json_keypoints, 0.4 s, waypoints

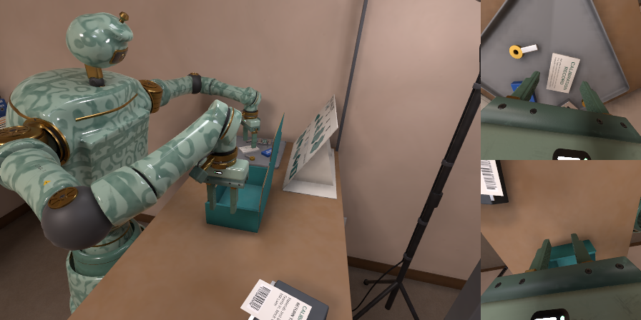R 528 -137 168, 0 1 -100, -100 1 0, 40. L 446 499 47, -1 0 -100, -62 78 0, 79. Base. Camera 696 -619 565, -22 85 -47, 97 26 0
{"right": {"points": [528.2, -138.1, 287.7, 558.0, -137.6, 167.6, 498.0, -137.2, 167.7]}, "left": {"points": [447.2, 499.2, 167.2, 415.7, 537.9, 47.4, 477.1, 460.3, 47.1]}, "base": [0.0, 0.0, 0.000]}

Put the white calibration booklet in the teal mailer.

{"right": {"points": [528.3, -138.2, 287.6, 558.1, -137.7, 167.6, 498.1, -137.3, 167.6]}, "left": {"points": [446.0, 499.1, 139.2, 414.9, 537.9, 19.3, 476.3, 460.2, 19.1]}}
